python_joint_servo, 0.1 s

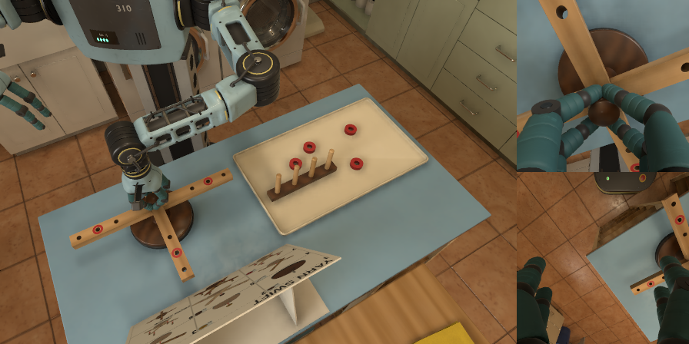R joints 92 43 -64 110 -78 115 160, 411 -158 1106, 0 0 -100, 0 100 0, 112, tips 19 -66 131, 19 66 131, -19 66 131, -19 -66 131. L joints 87 35 -92 95 87 -86 158, 491 121 915, 0 0 -100, 15 -99 0, 0, tips 20 5 129, 19 -7 130, -19 -10 130, -19 11 131. Torso joints 683. Base. Camera 903 401 1689, -55 -3 -83, -6 100 1
right.servo_j([1.612, 0.747, -1.115, 1.913, -1.366, 2.013, 2.789])
right.gripper.move(0.112)
right.move_thumb(0.019, -0.066, 0.131)
right.move_index(0.019, 0.066, 0.131)
right.move_middle(-0.019, 0.066, 0.131)
right.move_ring(-0.019, -0.066, 0.131)
left.servo_j([1.521, 0.607, -1.613, 1.650, 1.519, -1.503, 2.763])
left.gripper.move(0.000)
left.move_thumb(0.020, 0.005, 0.129)
left.move_index(0.019, -0.007, 0.130)
left.move_middle(-0.019, -0.010, 0.130)
left.move_ring(-0.019, 0.011, 0.131)
torso.move(0.683)
base.move(0.000, 0.000, 0.000)

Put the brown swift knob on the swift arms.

left.servo_j([1.517, 0.606, -1.615, 1.648, 1.515, -1.498, 2.763])
left.move_thumb(0.019, 0.000, 0.127)
left.move_index(0.019, 0.005, 0.124)
left.move_middle(-0.019, 0.002, 0.125)
left.move_ring(-0.019, -0.002, 0.125)
base.move(0.000, 0.000, -0.001)
